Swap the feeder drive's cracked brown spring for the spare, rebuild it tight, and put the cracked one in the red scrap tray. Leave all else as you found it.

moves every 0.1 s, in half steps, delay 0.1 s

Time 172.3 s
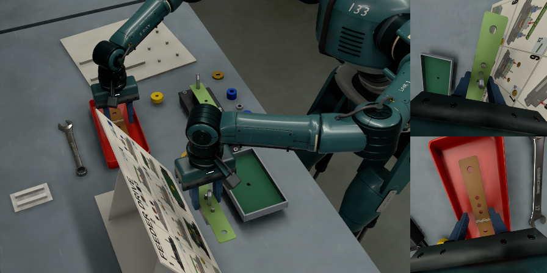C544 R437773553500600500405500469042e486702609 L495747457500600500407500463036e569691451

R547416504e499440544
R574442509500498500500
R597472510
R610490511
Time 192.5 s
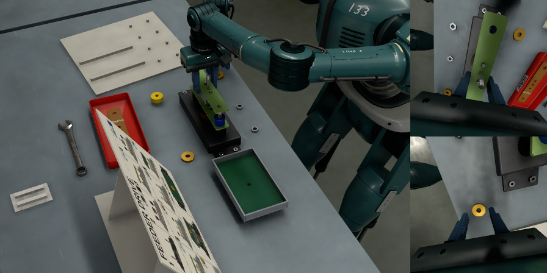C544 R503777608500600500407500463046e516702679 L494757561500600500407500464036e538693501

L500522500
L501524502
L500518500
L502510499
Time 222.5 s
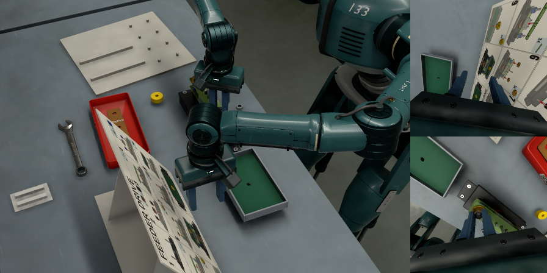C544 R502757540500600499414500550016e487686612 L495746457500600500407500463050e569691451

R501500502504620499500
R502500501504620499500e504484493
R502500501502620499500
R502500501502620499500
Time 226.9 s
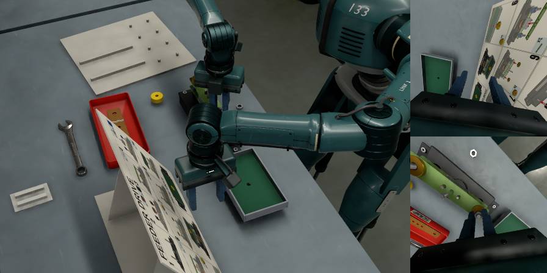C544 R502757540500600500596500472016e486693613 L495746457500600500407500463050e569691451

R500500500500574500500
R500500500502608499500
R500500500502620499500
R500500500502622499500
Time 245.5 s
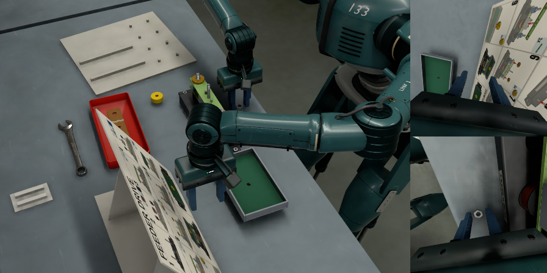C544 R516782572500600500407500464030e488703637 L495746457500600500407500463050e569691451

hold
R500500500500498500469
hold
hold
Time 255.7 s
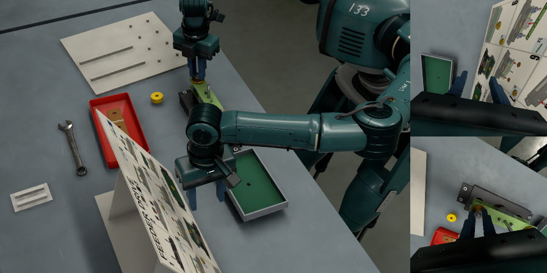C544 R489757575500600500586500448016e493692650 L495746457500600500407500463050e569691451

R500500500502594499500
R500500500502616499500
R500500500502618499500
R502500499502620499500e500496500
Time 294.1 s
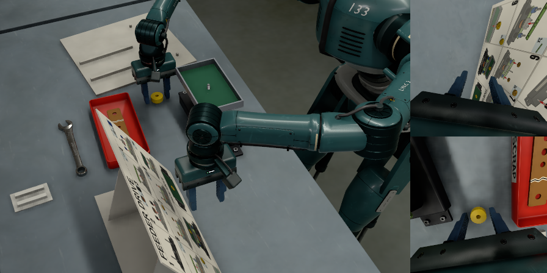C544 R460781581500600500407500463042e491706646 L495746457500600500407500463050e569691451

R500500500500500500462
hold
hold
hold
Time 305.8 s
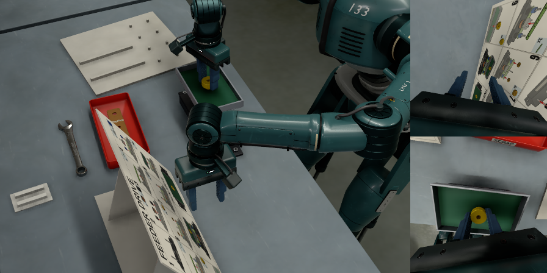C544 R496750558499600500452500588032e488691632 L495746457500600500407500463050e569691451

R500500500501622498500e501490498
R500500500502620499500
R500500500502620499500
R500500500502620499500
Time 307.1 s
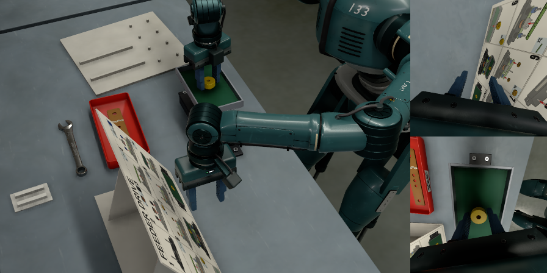C544 R496750558500600500579500561042e488689632 L495746457500600500407500463050e569691451

R500500500499492498500
R500500500499452498500e501496502
R500500500498408501500
R500500500498384501500
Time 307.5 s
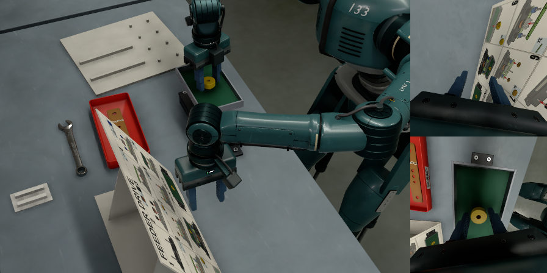C544 R496750558501600500563500577042e488689632 L495746457500600500407500463050e569691451

R500500500500380500500
R500500500500380500500
R500500500498380501500e500502500
R500500500498380499500
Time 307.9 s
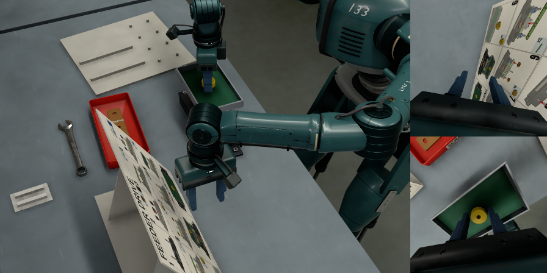C544 R496750558500600501482500598042e488691632 L495746457500600500407500463050e569691451

R500500500498380501500
R500500500498380501500
R500500500498380501500e500502500
R500500500500378500500
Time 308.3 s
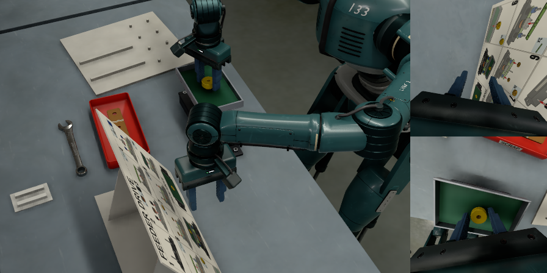C544 R496750557500600500413500549042e487692632 L495746457500600500407500463050e569691451

R500500500500380500500
R500500500500380500500
R500500500498380499500
R500500500498380499500e501502502
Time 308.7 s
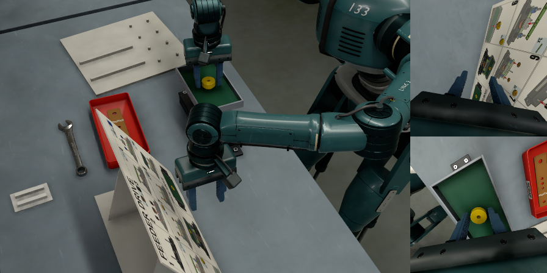C544 R496750557500600500406500465042e487694632 L495747457500600500407500463050e569691451

R500500500498380501500
R500500500500380500500
R500500500500380500500
R500500500498380501500e501500502
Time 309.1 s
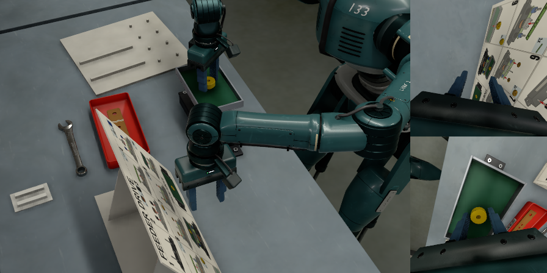C544 R496750557500600500466500406042e487695632 L495746457500600500407500463050e569691451

R500500500498380501500
R500500500500380500500
R500502500500380500500
R500500500500380500500
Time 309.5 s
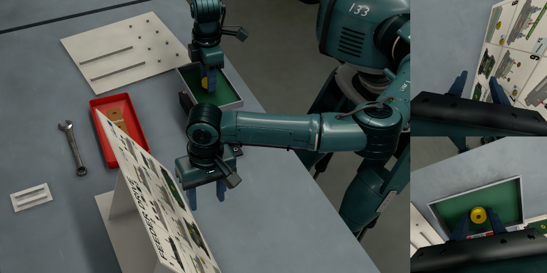C544 R496750557500600500551500414042e487696632 L495746457500600500407500463050e569691451

R500498500500388500460e499502498
R500500500500428500460
R500502500500472500460
hold
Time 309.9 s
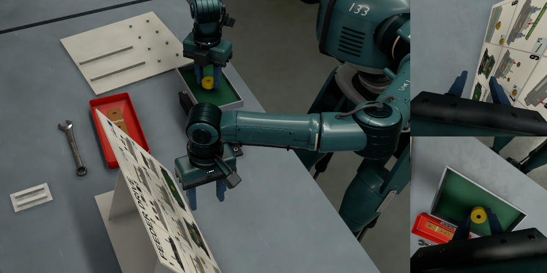C544 R496750557500600500592500462032e487696632 L495746457500600500407500463050e569691451

R500502500500508500500
R500502500500550500500
R500502500500596500500e501496502
R500502500500618500500
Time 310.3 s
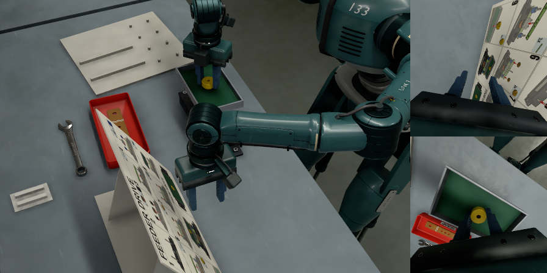C544 R496750557500600500581500442032e487696632 L495747457500600500407500463050e569691451

R500502500502624499500
R500502500502624499500e500494500
R500502500502624499500
R500502500502622499500
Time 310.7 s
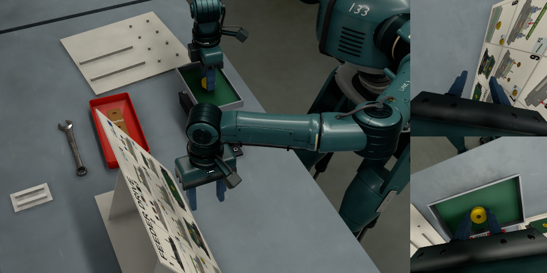C544 R496750558500600500506500400032e487695633 L495746457500600500407500463050e569691451

R500502500502622499500
R500502500502624499500e501490496
R500502500502624499500
R500502500502622499500
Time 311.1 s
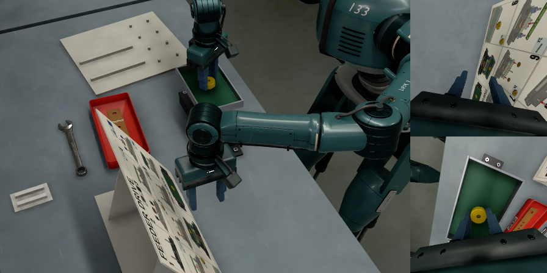C544 R496750558499600499426499433032e487693633 L495746457500600500407500463050e569691451

R500502500501622498500
R500502500501624498500
R500502500501616498500e501490496
R500502500501574498500
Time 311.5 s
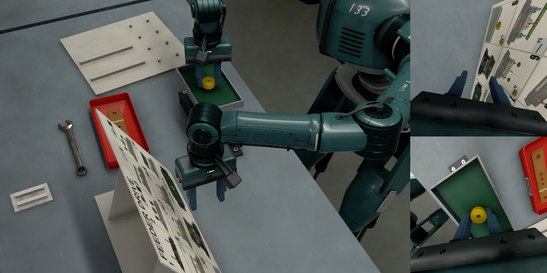C544 R496750558499600499401499515032e487693633 L495746457500600500407500463050e569691451

hold
R499502498501504498500
hold
hold
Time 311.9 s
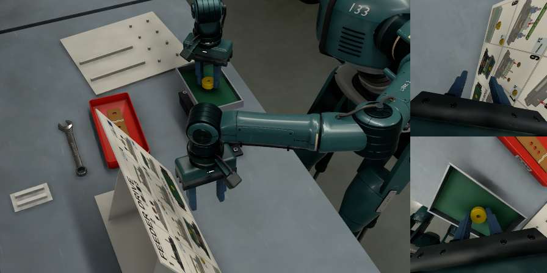C544 R496750558499600500407499536032e487692632 L495746457500600500407500463050e569691451

R500502500501550498500
R500502500501598498500
R500502500501620498500
R499502498500622500500
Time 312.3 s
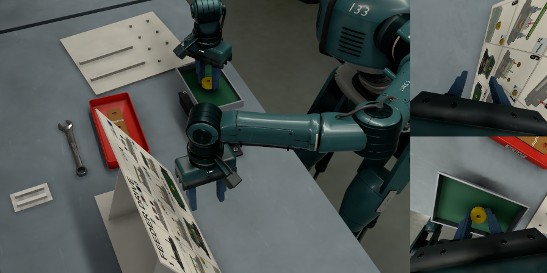C544 R496750558499600500432499573032e487692632 L495746457500600500407500463050e569691451

R499502498502624499500e500492500
R499502498502624499500
R500502500502624499500
R500502500502620499500
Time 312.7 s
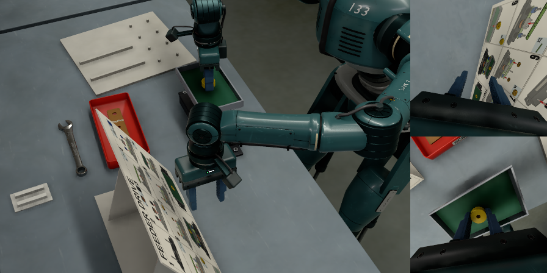C544 R496750558500600500514500599032e488690632 L495746457500600500407500463050e569691451

R500502500502606499500e501488498
R500502500502586499500
R500502500501554498500
R500502500501526498514
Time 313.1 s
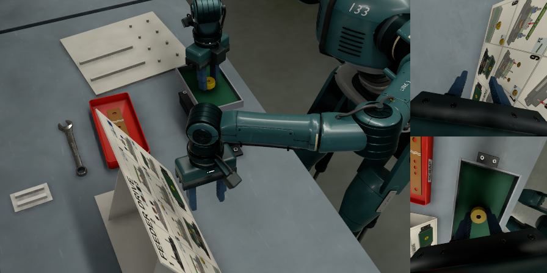C544 R496750558499600499575501566032e488689632 L495746457500600500407500463050e569691451

R500502500501510498510
hold
hold
R500500500500490500500
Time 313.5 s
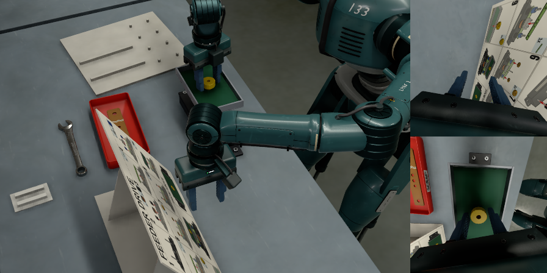C544 R496750558500600500580500561042e488689632 L495746457500600500407500463050e569691451

R500500500500450500500
R500500500498408501500
R500500500498386501500
R500500500498380501500
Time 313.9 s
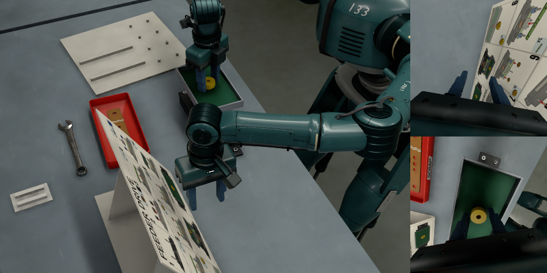C544 R496750558500600500545500589042e488691632 L495746457500600500407500463050e569691451

R500500500500380500500e499502498
R500500500500380500500
R500498500498380501500
R500500500498380499500
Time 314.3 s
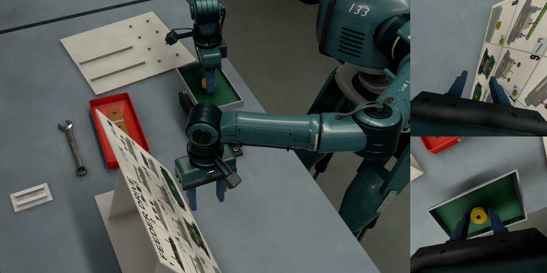C544 R496750557500600500461500592042e487692632 L495747457500600500407500463050e569691451

R498500501498380501500e500502500
R498500501498380501500
R500500500500380500500
R500502500500378500500
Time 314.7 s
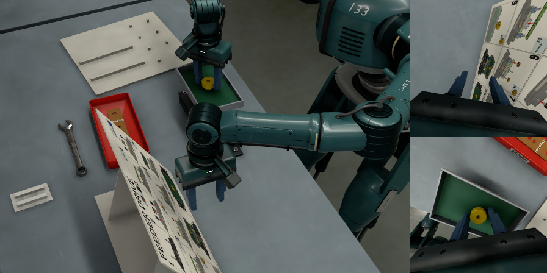C544 R496750558500600500405500530042e487693632 L495746457500600500407500463050e569691451

R500500500498378501500e501500502
R500500500498380499500
R500500500500380500500
R500500500500380500500
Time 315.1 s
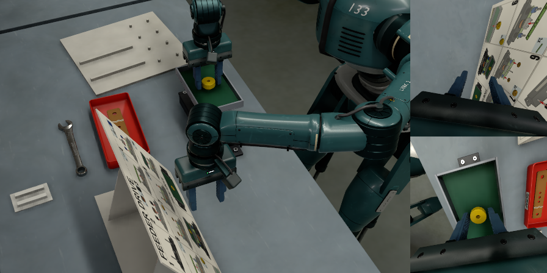C544 R496750558500600500416500445042e487694632 L495746457500600500407500463050e569691451

R500500500500380500500
R500500500498380499500
R500500500498380499500e501502502
R500500500500380500500
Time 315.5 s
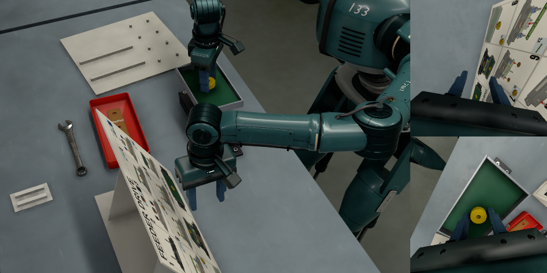C544 R496750558500600500488500401042e487695633 L495746457500600500407500463050e569691451

R500500500500380500500
R500500500500380500500
R500500500498380501500e500502500
R500500500498388501460
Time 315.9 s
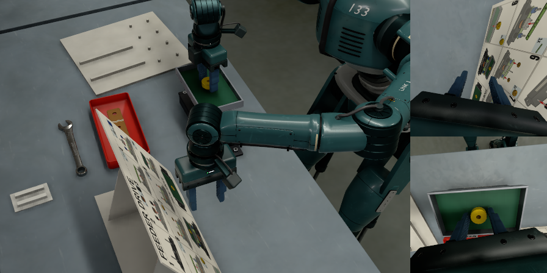C544 R496750558500600500568500427042e487696632 L495746457500600500407500463050e569691451

R500500500500428500460
R500500500500472500460
hold
R500500500500500500500
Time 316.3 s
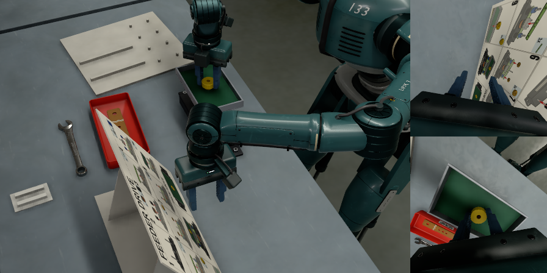C544 R496750557500600500593500462032e487696632 L495746457500600500407500463050e569691451

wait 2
R500500500500550500500
R500500500500600500500e501490504
R500500500500622500500
R500500500502622499500
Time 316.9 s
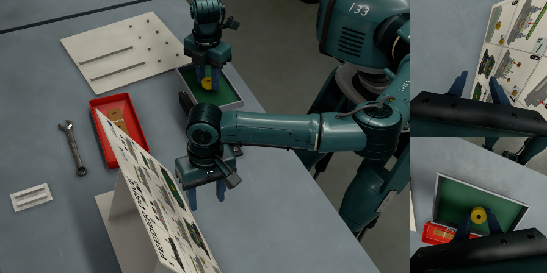C544 R496750558500600500566500425032e487695633 L495747457500600500407500463050e569692451

R500500500502622499500
R500500500502622499500
R500500500502624499500
R500500500502624499500e500490500
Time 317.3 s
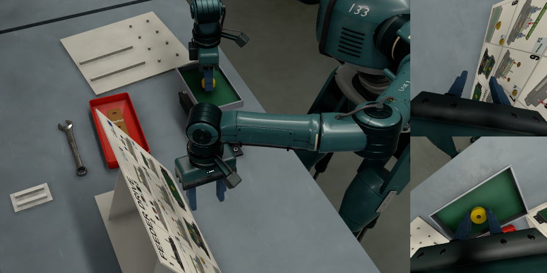C544 R496750558500600499484499401032e487695633 L495746457500600500407500463050e569692451

R500500500502624499500
R500500500504622499500
R500500500503622497500
R500500500501624498500
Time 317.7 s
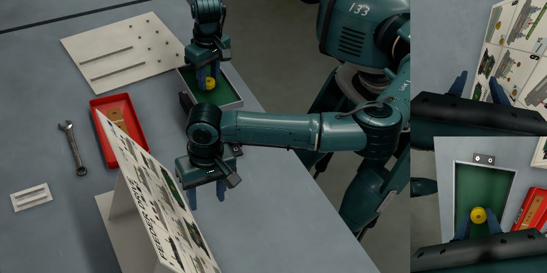C544 R496750558499600500413499450032e487694632 L495746457500600500407500463050e569691451

R500500500501624498500e501488498
R500500500501622498500
R500500500501624498500
R500500500501624498500
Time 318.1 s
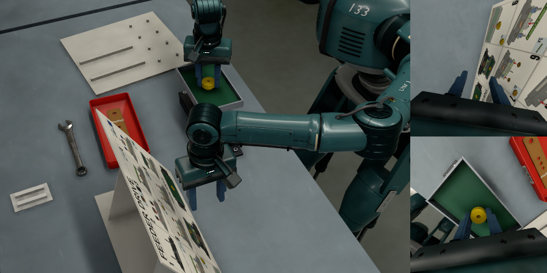C544 R496750558499600500407499536032e487692632 L495747457500600500407500463050e569691451

R500500500501624498500
R500500500501622498500
R500500500502622499500e501490502
R500500500502622499500
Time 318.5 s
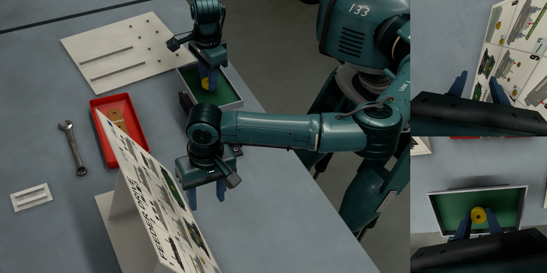C544 R496750558500600500470500595032e488691632 L495746457500600500407500463050e569691451

R500500500502624499500
R500500500502620499500
R500500500502606499500
R500500500502588499500e501490496
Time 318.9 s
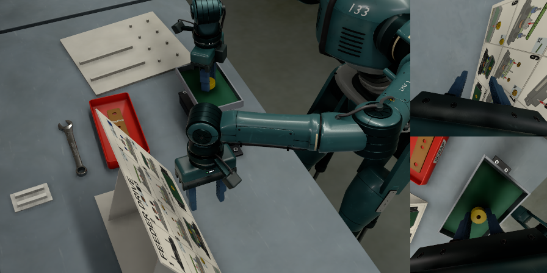C544 R496750558500600499554501584032e488690633 L495746457500600500407500463050e569691451

R500500500502556499500
R500500500502524499515
R500500500501508498510
hold
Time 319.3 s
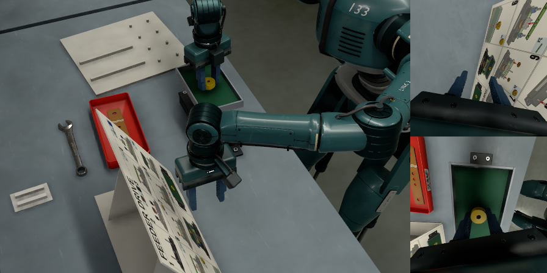C544 R496750558500600499579501561041e488689632 L495746457500600500407500463050e569691451

hold
R500500500500492500500
R500500500500450500500
R500500500500406500500
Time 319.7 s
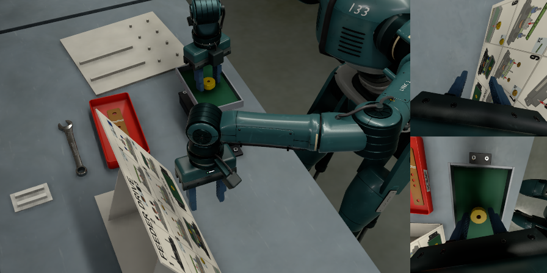C544 R496750557500600500576500565042e488690632 L495746457500600500407500463050e569691451

R500500500498384501500
R500500500498382501500e500502500
R500500500498380501500
R500500500498380501500
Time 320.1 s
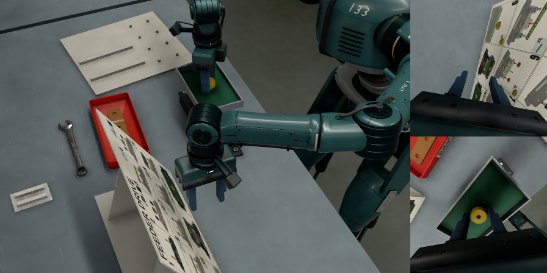C544 R496750558500600500504500600042e488691632 L495747457500600500407500463050e569691451

R500500500500380500500
R500500500500380500500e499504496
R500500500498380501500
R498500501498380501500
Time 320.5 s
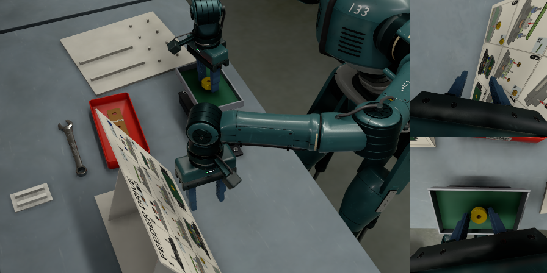C544 R496750557500600500426500567042e487692632 L495746457500600500407500463050e569691451

R500500500498380501500
R500500500499378498500e500500500
R500500500500380500500
R500500500498380501500
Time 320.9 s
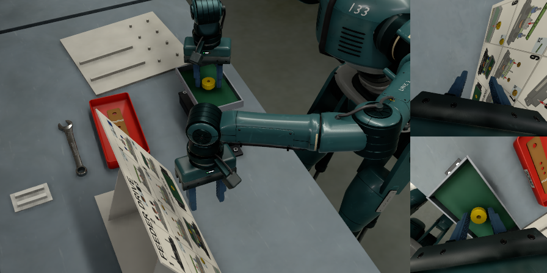C544 R496750558500600500401500486042e487693632 L495747457500600500407500463050e569692451

R500500500498380501500
R500500500500380500500
R500500500500380500500e499502498
R500502500499380498500
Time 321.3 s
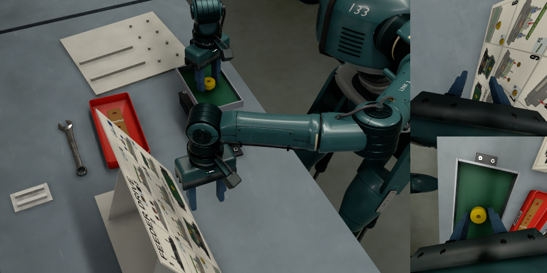C544 R496750557499600500447500415042e487695632 L495746457500600500407500463050e569691451

R500500500499380498500
R500500500498380501500e501500502
R500500500498378501500
R500500500500380500500
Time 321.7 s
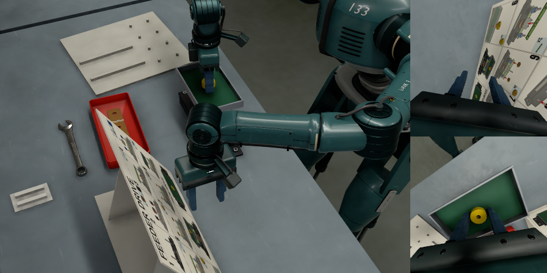C544 R496750557500600500531500405042e487695633 L495747457500600500407500463050e569691451

R500500500500380500500
R500500500498388501460
R500500500500428500460
R500500500500472500461
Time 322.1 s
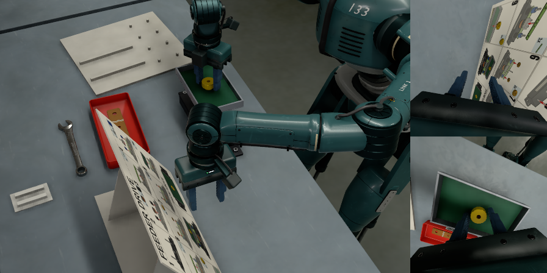C544 R496750558500600500591500457034e487697632 L495746457500600500407500463050e569691451

hold
R500500500500510500500
R500500500500550500500e501492502
R500500500500594500500
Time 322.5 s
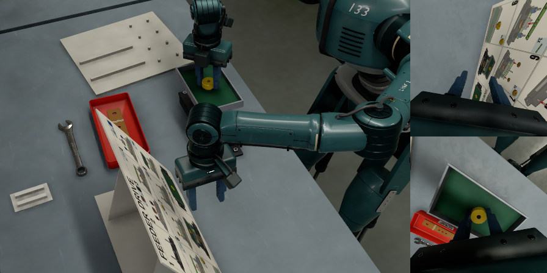C544 R496750558500600500590500457032e487696632 L495746457500600500407500463050e569691451

R500500500502616499500
R500500500502620499500
R500500500502620499500e500494500
R500500500502620499500
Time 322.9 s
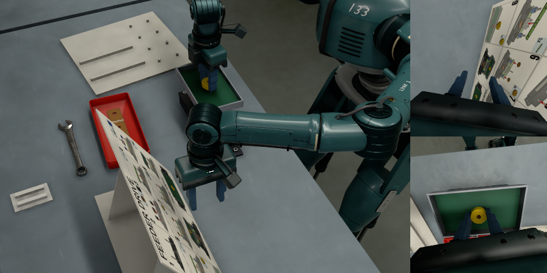C544 R496750558500600500529500404032e487696633 L495746457500600500407500463050e569691451

R500500500502620499500
R500500500502622499500e501492496
R500500500502620499500
R500500500504620499500
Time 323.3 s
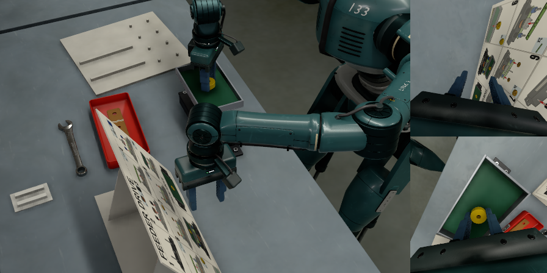C544 R496750558500600499445499416032e487694633 L495747457500600500407500463050e569692451

R500500500504622499500
R500500500502622499500
R500500500502620499500e500492500
R500500500502620499500
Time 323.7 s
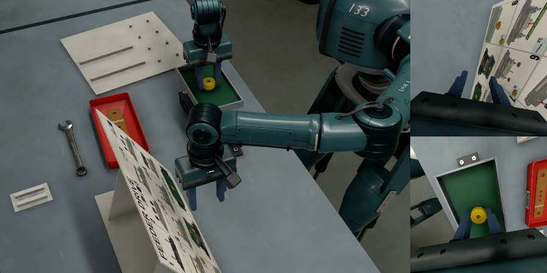C544 R496750558499600500401499489032e487694632 L495746457500600500407500463050e569691451

R500500500502620499500
R500500500502622499500e501490502
R500500500500622500500
R500500500500620500500
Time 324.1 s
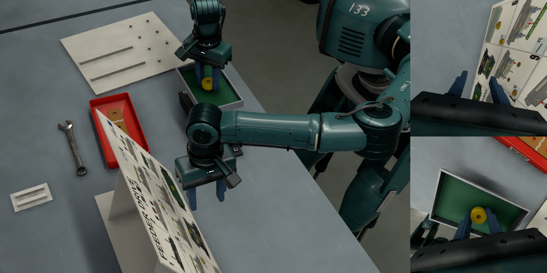C544 R496750558500600500428500569032e487692632 L495746457500600500407500463050e569691451

R500500500502620499500
R500500500502620499500
R500500500502620499500e501488498
R500500500502616499500
